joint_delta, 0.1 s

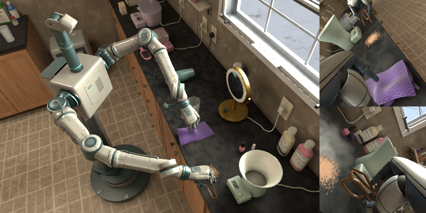R joints 84 30 88 42 -64 -26 -40, 830 -221 81, 51 -8 -86, 70 63 35, 17, tips 15 19 122, 15 70 122, 7 32 70, -8 29 64, -17 31 56. L joints 119 22 44 85 -63 -32 21, 642 43 64, 4 8 -100, -78 63 2, 42, tips 15 10 122, 21 -57 122, 6 -36 87, -8 -31 78, -19 -32 71. Torso joints 792. Camera 915 -683 1135, -34 57 -75, 91 40 -11

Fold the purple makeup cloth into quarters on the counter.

R500499501499501499499484t500511498i501489498m500500500r500500498l501500501 L501502463523448569526500t500500500i500500500m500500500r500500500l500500500
